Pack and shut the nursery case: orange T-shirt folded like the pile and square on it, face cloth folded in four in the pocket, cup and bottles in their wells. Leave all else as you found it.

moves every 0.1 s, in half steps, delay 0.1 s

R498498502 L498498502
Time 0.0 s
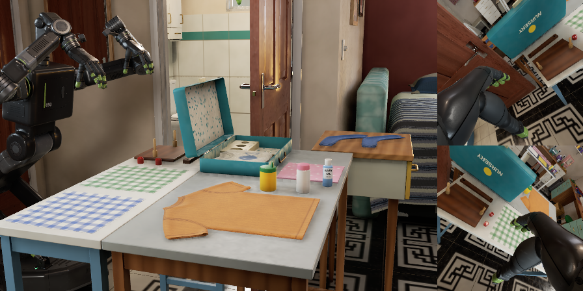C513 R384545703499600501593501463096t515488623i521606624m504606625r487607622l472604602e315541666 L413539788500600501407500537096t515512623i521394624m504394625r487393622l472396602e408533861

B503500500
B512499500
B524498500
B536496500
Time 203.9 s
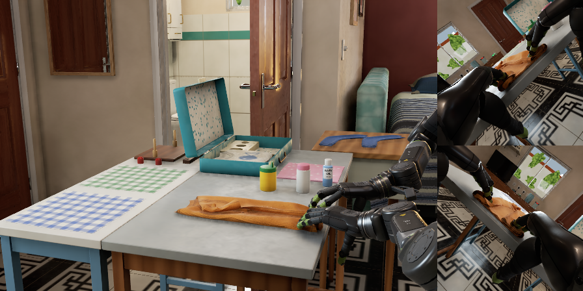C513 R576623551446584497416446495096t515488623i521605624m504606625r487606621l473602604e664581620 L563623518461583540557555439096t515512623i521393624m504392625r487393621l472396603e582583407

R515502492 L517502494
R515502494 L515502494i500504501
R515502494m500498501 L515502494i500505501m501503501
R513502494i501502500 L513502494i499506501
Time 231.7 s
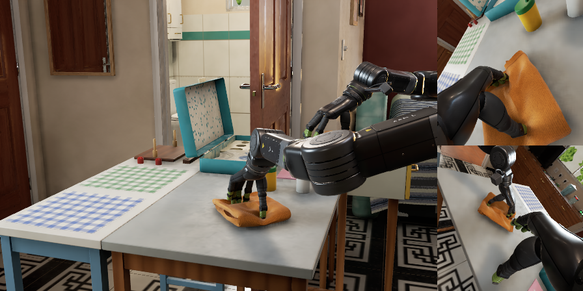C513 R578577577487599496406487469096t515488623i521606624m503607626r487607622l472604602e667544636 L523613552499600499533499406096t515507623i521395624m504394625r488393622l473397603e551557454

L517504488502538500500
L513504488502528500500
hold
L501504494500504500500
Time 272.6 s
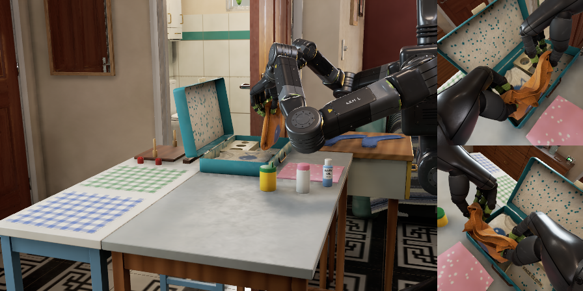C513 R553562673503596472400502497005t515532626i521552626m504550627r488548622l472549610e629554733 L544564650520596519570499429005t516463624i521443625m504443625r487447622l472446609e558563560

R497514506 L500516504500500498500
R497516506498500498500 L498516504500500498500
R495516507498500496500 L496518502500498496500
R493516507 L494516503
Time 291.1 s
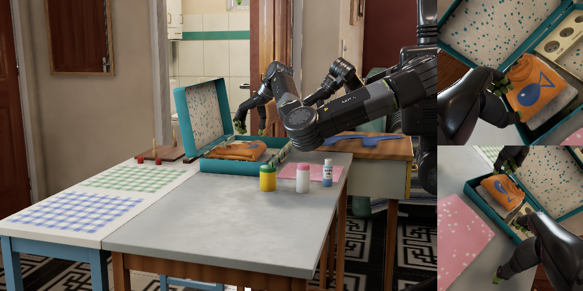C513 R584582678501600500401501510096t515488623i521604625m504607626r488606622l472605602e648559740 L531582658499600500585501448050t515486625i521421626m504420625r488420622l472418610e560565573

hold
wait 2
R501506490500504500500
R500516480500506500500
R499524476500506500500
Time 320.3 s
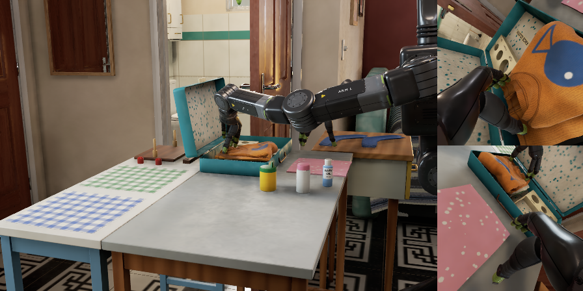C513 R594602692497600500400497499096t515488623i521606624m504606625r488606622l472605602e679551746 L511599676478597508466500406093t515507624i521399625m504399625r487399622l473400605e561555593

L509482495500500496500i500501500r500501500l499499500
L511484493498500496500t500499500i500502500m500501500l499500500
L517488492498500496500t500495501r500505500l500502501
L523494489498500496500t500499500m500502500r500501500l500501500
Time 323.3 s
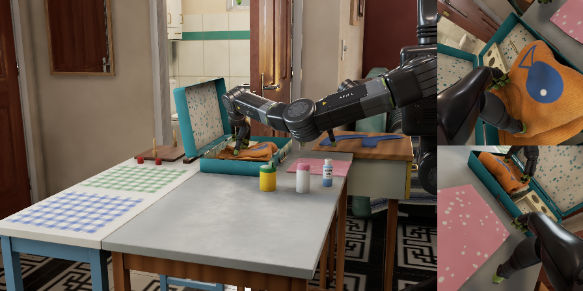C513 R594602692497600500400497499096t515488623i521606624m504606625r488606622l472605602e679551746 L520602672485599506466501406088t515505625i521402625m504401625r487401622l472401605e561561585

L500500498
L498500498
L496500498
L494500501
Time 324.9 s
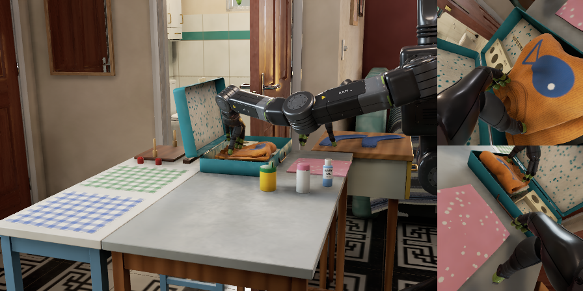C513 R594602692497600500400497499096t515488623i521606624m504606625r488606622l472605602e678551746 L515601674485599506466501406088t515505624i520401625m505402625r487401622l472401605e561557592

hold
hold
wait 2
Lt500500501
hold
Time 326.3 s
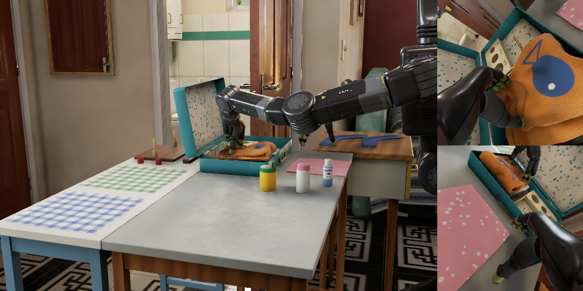C513 R594602692497600500400497499096t515488623i521606624m504606625r488606622l472605602e679551746 L515601674485599506466501406075t515495626i521404626m504405625r487406622l472405607e561557591

Lt500502500r500501500
Lt500503499r500502500l500501501
Lt500503500i500501500l500501501
Lt500503499r500502500
Li500500499
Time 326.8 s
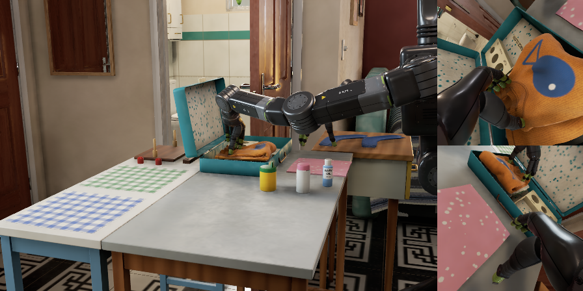C513 R594602692497600500400497499096t515488623i521606624m504606625r488606622l472605602e679551746 L515601674485599506466501406078t515498625i521404626m504405625r487408622l472406608e561557591

Lt500503500
Lt500502500
Lr500501500
hold
L502500498
L500500498
L498500498
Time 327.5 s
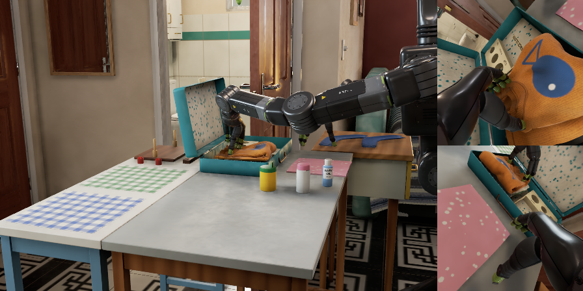C513 R594602692497600500400497499096t515488623i521606624m504606625r488606622l472605602e679551746 L515602674485599506466501406081t514500625i521403625m504405625r487410622l473408608e561557592

L496498500500500502500
L494500501
L492500501500500504500
L492500501500500504500
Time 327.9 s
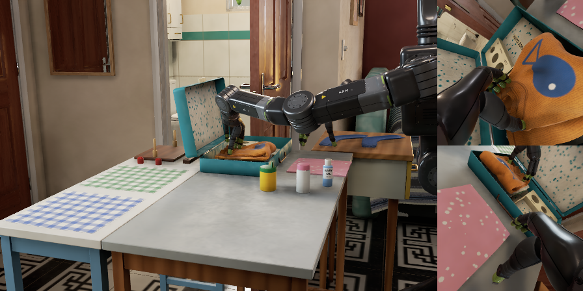C513 R594602692497600500400497499096t515488623i521606624m504606625r488606622l472605602e678551746 L514602674484599506466500406081t515500625i521403625m504405625r487410622l473408608e562556592

L492500501502500504500
L492500501502500504500
L492500501501500506500
L490498503501500506500
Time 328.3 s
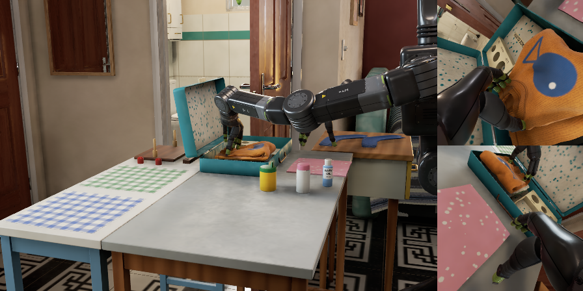C513 R594602692497600500400497499096t515488623i521606624m504606625r488606622l472605602e678551746 L513602675482598507466501406081t515501625i521403625m504405625r487410622l473408608e562556593

L490498503
L492500503502500504500
L492500501
L494498501502500504500
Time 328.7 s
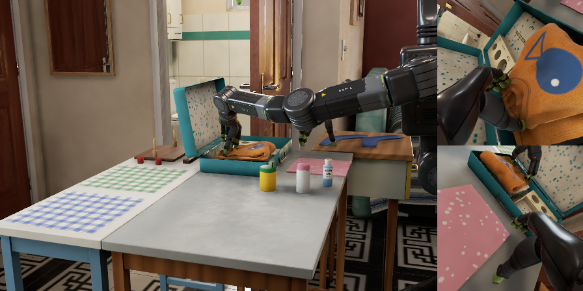C513 R594602692497600500400497499096t515488623i521606624m504606625r488606622l472605602e678551746 L510602676479597508466500406081t515501625i521403625m504405625r487410622l473408608e562555595

L492498501502500504500
L494500501500500504500
L494500501500500504500
L496498500
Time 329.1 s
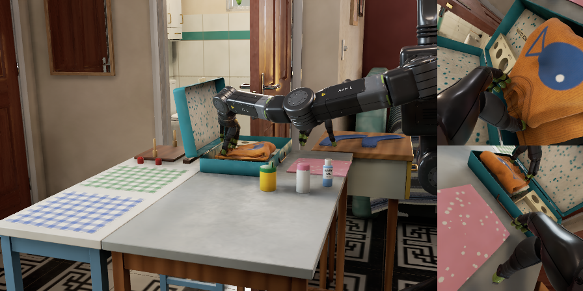C513 R594602692497600500400497499096t515488623i521606624m504606625r488606622l472605602e679551746 L509602676477597509466500406082t515501625i521403625m504405625r487410622l473408608e562554596

hold
L500498498500498502500
hold
hold
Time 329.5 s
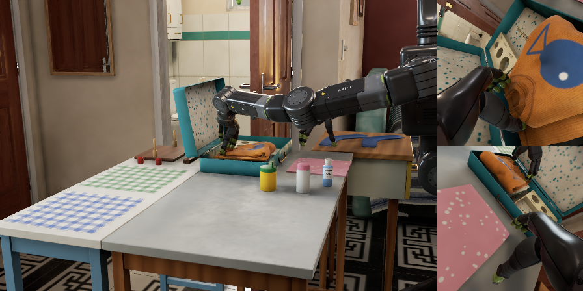C513 R594602692497600500400497499096t515488623i521606624m504606625r488606622l472605602e679551746 L508602677475597509466500406081t515501625i521403625m504405625r487410622l473408608e562555595

L500500498500500500500
hold
L500498498
hold
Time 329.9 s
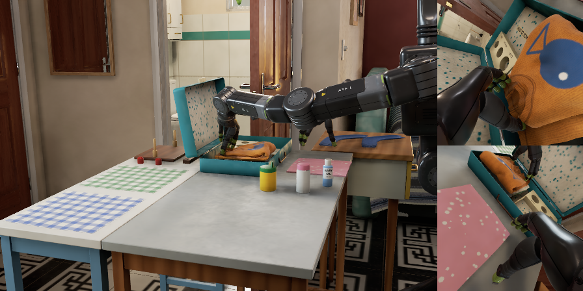C513 R594602692497600500400497499096t515488623i521606624m504606625r488606622l472605602e679551746 L508602677476597509466500406082t515501625i521403625m504405625r487410622l473408608e562554596

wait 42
L506488497500498500500
L510480499500496498500t500500499i500503500r500496500l500496498
L512474497498494496500t500499500i500503501m500501500r500500499l500499500
L509474493498492496500t500494501i500505501m500503500r500502500l500501500
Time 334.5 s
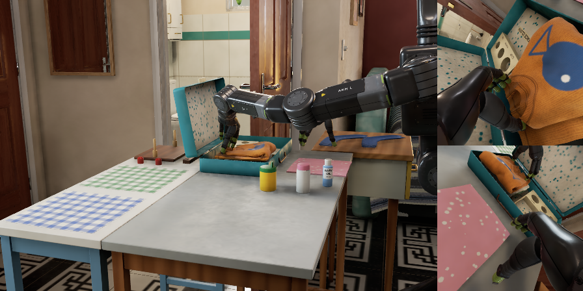C513 R594602692497600500400497499096t515488623i521606624m504606625r488606622l472605602e679551746 L509600677476597509468501405080t515500625i521405625m504405625r487408622l473408608e562555594

L507474493500490496500t500489501i500508501m500505500r500504500l500502501
L507480493500488496500t500494500i500505500m500503500l500502501
L509484493500486496500t500505499i500498499r500499500l500499500
L509486493498484496500t500503499i500500499m500503500r500501500l500501500
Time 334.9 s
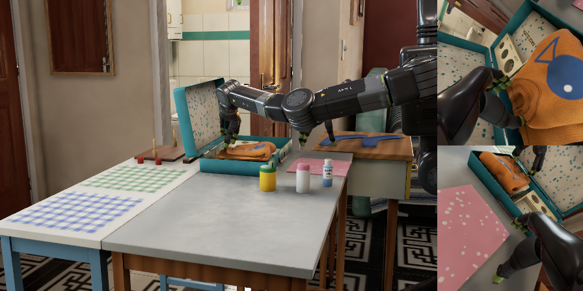C513 R594602692497600500400497499096t515488623i521606624m504606625r488606622l472605602e679551746 L511596676478597506475500403067t515492625i521412626m504409625r487411622l473409609e560555590

L509486495497480494500m500501500r500504500l500504500
L510486497497478494500t500493500i500504500m500502500
L512490497499474494500t500499500i500503500m500503500r500502500l500501500
L513492494499468494500m500501500r500502500l500501500
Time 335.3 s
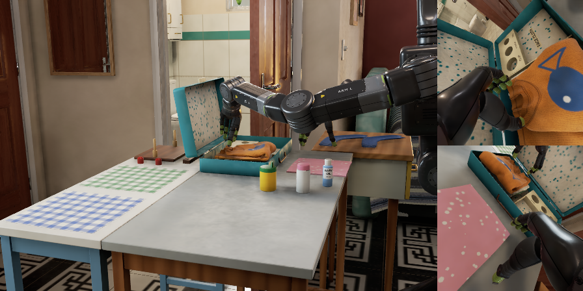C513 R594602692497600500400497499096t515488623i521606624m504606625r488606622l472605602e679551746 L512593675481598501489499401067t515493625i521412625m504411625r487415622l473413609e560556588

L511492493499464494500t500496500i500504500m500502500
L509492493499464492500t500497500i500505500m500504500r500503500l500503500
L509494495499462492500m500505500
L508496497499462492500t500497500i500504500m500505500r500503500l500503500
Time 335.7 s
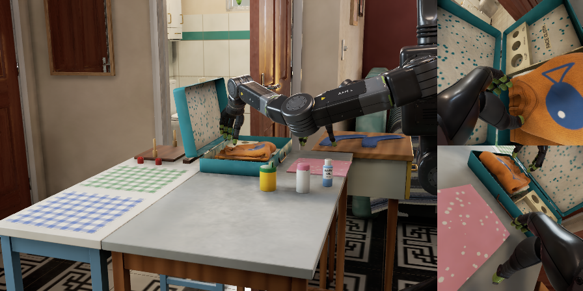C513 R594602692497600500400497499096t515488623i521606624m504606625r488606622l472605602e679551746 L515592674487599497513498401060t515491625i521417625m504415625r487417622l473415609e559558585

L506496497499462494500i500502500m500504500
L504496498499464494500t500497500i500502500m500504500r500503500l500502500
L502496498499464494500t500497500e498494504
L500498498499464492500i500502500m500501499r500502500l500502500
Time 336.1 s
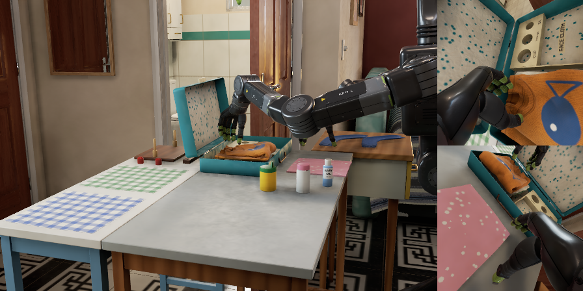C513 R594602692497600500400497499096t515488623i521606624m504606625r488606622l472605602e679551746 L516592674493599493539497408053t515488625i521420625m504420626r487420622l473418609e559558585

L498500496499462492500t500494499i500505500m500502499
L498502496499460492500t500497500i500502500m500502500r500502500l500502500
L498504496499458492500t500497499i500501500
L498504498501460494500t500493499i500503500m500503500r500502500l500502500
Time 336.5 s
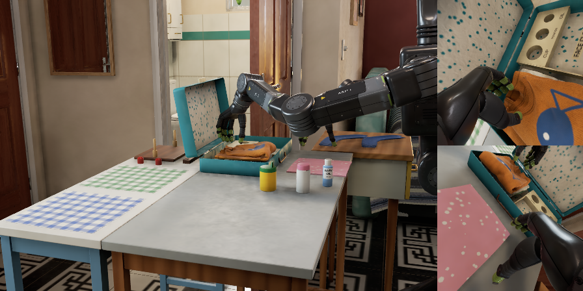C513 R594602692497600500400497499096t515488623i521606624m504606625r488606622l472605602e679551746 L516593673500600492562493422046t515484624i521423625m504422625r488421622l473420609e560558588

L498504496501462494500t500499500i500501500m501500500
L498506496501466494500t500495500i500503500m500501500
L500506496500472496500t500503500i500499500
L500508496500478498500t500502500
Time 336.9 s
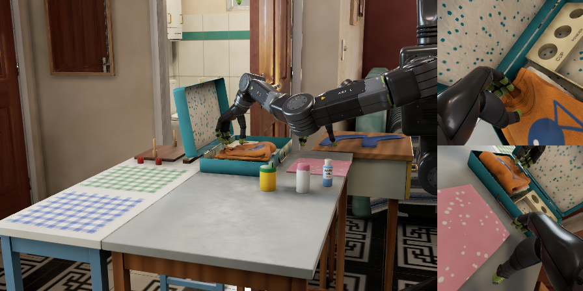C513 R594602692497600500400497499096t515488623i521606624m504606625r488606622l472605602e679551746 L515594673506600493578491438041t515481624i521425625m504423625r488423622l473421609e561558590

L500506496500484498500
L500508498500488498500
L502508498500492500500
L504512498500494500500
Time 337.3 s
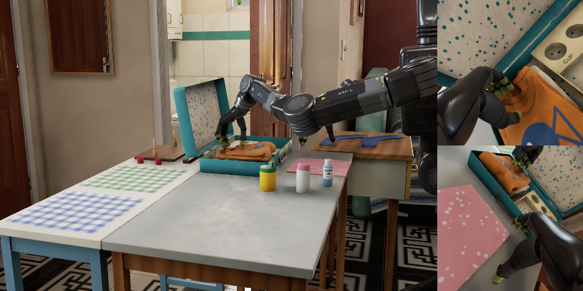C513 R594602692497600500400497499096t515488623i521606624m504606625r488606622l472605602e678551746 L515596673509599494585489449043t515482624i521424625m504424625r488423622l473421609e562559592

L502514496500494500500
L502514498500494500500
L502516500
L502514500
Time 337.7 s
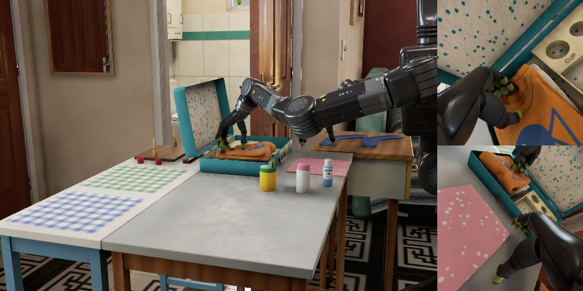C513 R594602692497600500400497499096t515488623i521606624m504606625r488606622l472605602e678551746 L515599673509599494587489453043t515482624i521424625m504424625r488423622l473421609e563560592

L502510500
L502502498
hold
hold
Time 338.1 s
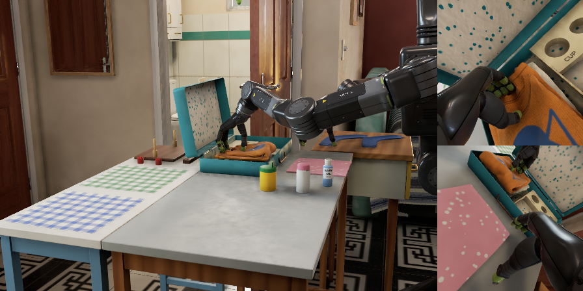C513 R594602692497600500400497499096t515488623i521606624m504606625r488606622l472605602e678551746 L516601673509599494587489453043t515482624i521424625m504424625r488423622l473421609e563561592

hold
L498498500500498500500t500498500i500502500m500502500r500503500l500503500
Lt500496500m500501500r500506500l500506500
L498496502t501492500i500504500m500502500r500506500
L498496502500500498500t501488498i500506499m500503499r500505500l500504500
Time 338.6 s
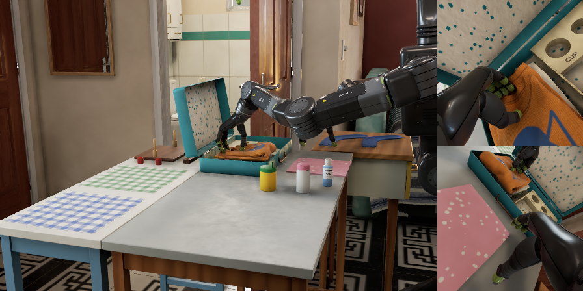C513 R594602692497600500400497499096t515488623i521606624m504606625r488606622l472605602e678551746 L515601674509599494588489454038t515479624i521426625m504425625r488428622l473426609e563561593

L496496502t501489498r500503500l500503500
L496496502500500498500t500492498i500505499m500504499r500504500l500504500
L498498500500500498500t500495499i500504500m500504500
L498498500r500503500l500503500
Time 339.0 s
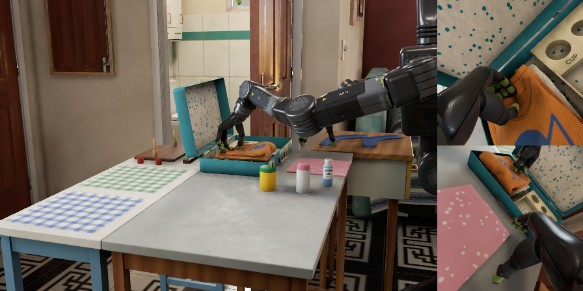C513 R594602692497600500400497499096t515488623i521606624m504606625r488606622l472605602e678551746 L514601675511599494588487454023t516468622i521432624m504429624r488432622l472430609e563560594

L498498500500500496500t500497500i500503500m500503500r500502500l500502500e499484508
L496496500t499506502i500499501m500500501r500502500l500502500e497478508
L498496500498500496500t499503502i500502501m500503501r500505500l500505500e497480508
L498498500t499502502i500502501m500506501r500505500e499484510
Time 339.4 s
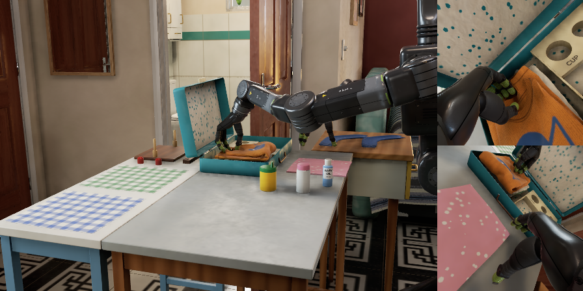C513 R594602692497600500400497499096t515488623i521606624m504606625r488606622l472605602e679551746 L514601675513599493587485454022t515470623i521434625m504432625r488435622l472433609e563556596

L498498500i500504500m500507500r500505500l500505500e499486508
L496496498500498498500t500497501i500505500m500505500r500506500l500505500e499486506
L498498498t500496500i500505500m500505500r500504500e499488506
L496496498500500500500t500495500i500505500m500505500r500506500l500505500e498486504
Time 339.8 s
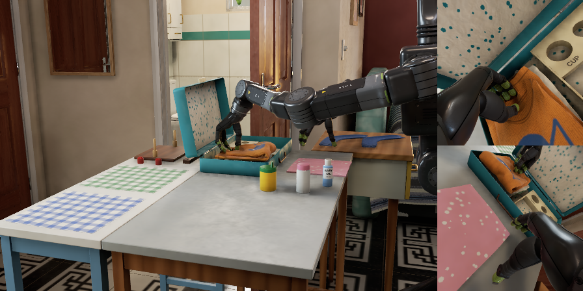C513 R594602692497600500400497499096t515488623i521606624m504606625r488606622l472605602e678551746 L513601675515599492587483455013t515468625i521439626m504439625r488442622l472440609e563554597

L496494500t500495500i500506500m500505500r500506500l500505500e498486504
L496494500t500495500i500506500m500505500r500506500l500505500e498486504
L498496500t500495500i500506500m500505500r500506500l501505500
Lt500495500i500506500m500505500r500506500l501505500
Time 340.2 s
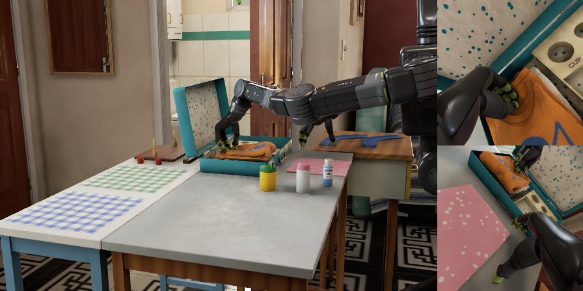C513 R594602692497600500400497499096t515488623i521606624m504606625r488606622l472605602e678551746 L512601676515599492587483454001t515462625i521446626m504446626r487449622l472445609e562551598

Lt500495500i500506499m500505500l500505500
Lt500494500i500506499m500505500l500504500
Lt500494500m500505500
Lt500495499i500503499m500501499
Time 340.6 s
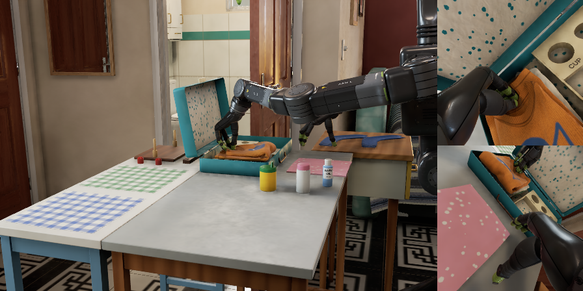C513 R594602692497600500400497499096t515488623i521606624m504606625r488606622l472605602e678551746 L512601676515599492587483454000t515459626i521449626m504451626r487453622l472450609e562551598

Lt501491496i499505498m500502498
Lt501484495i499508497m500505498
Lt502483494i499509496
Lt502483495
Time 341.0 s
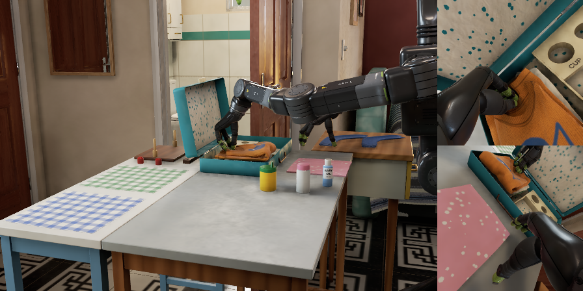C513 R594602692497600500400497499096t515488623i521606624m504606625r488606622l472605602e678551746 L512601676515599492587483454000t514458625i521451625m503452626r487453622l472451609e562551598

Lm501504498
hold
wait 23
L504490496500502502500t502484495i499506498r500499500
L505482493t502489497i499504499m500502499l500499500
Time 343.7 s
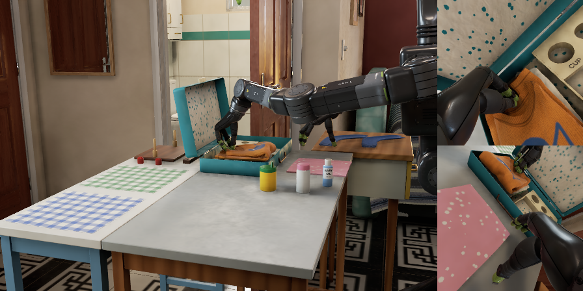C513 R594602692497600500400497499096t515488623i521606624m504606625r488606622l472605602e678551746 L512601676515599492587483454000t514458626i522452625m504453626r487453622l472451609e562551598

L505478493500506504500t501499498i499496500m500494500r500492500l500494500
L506480495500508504500t501499499i499499500m500498499r500498500l500498500
L507482495500510504500t501503499i500492501m500493500r500493500l500495500
L507482495500512504500t501499499i500497500m500498500r500499500l500498500
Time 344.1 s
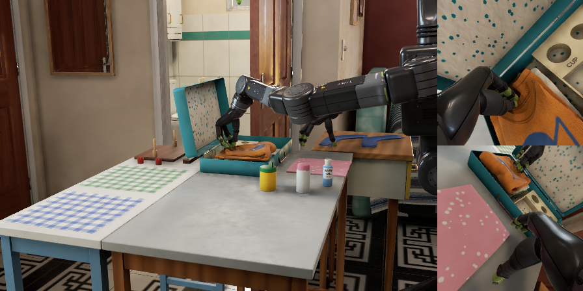C513 R594602692497600500400497499096t515488623i521606624m504606625r488606622l472605602e678551746 L513597675512599491586486450000t514460625i521451625m504449625r487449622l472447609e561551595

L507482495502514504500t501504499i500497499m500493500r500493500l500494500
L507484495502516504500t501500500i500497500m500499500r500499500l500498500
L507488495500516502500t501505500i500493500m500494500r500494500l500493500
L510490497500520504500t501501500i500494500m500499500r500499500l500498500
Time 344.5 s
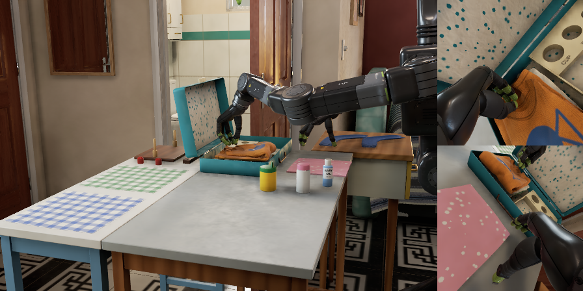C513 R594602692497600500400497499096t515488623i521606624m504606625r488606622l472605602e679551746 L514594675508599491580488441002t515462625i521447625m504444625r487444622l472442609e559551591

L512490497500524504500t500507500i500491500m500494500r500493500l500493500
L513490492500530504500t500501500i500497500m500499500r500499500l500499500
L513490492502534504500t500506500i500493500m500494500r500494500l500494500
L513492492503536506500t500502500i500498500m500498500r500498500l500498500
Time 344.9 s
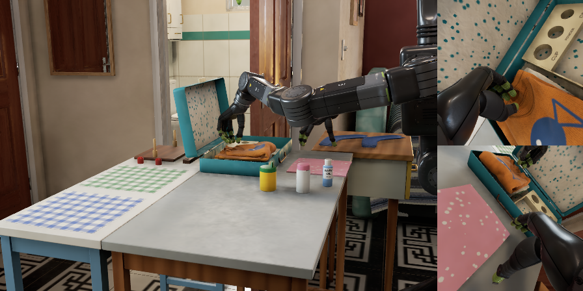C513 R594602692497600500400497499096t515488623i521606624m504606625r488606622l472605602e679551746 L516593674504599490569490428011t515466625i521440625m504440625r487440622l472438609e559551589

L513492492503538506500t500507500i500493500m500493500r500493500l500493500
L515490492502538504500t500502500i500499500m500499500r500498500l500498500
L513492492502538504500t500506500i500494500m500494500r500494500l500494500
L513494494502538504500t500502500i500499500m500499500r500499500l500499500
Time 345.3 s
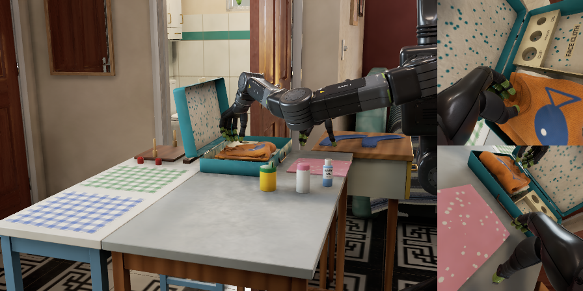C513 R594602692497600500400497499096t515488623i521606624m504606625r488606622l472605602e679551746 L518591673498600492548494413021t515471625i521435625m504435625r487434622l472432609e557553584

L511496493502538504500t500507500i500493500m500493500r500493500l500493500e496500486
L511496493502536502500t500501500i500499500m500499500r500499500l500499500e496498486
L511498493504534502500t500506500i500494500m500494500r500494500l500494500
L509500493502532502500t501501500i500499500m500499500r500499500l500499500
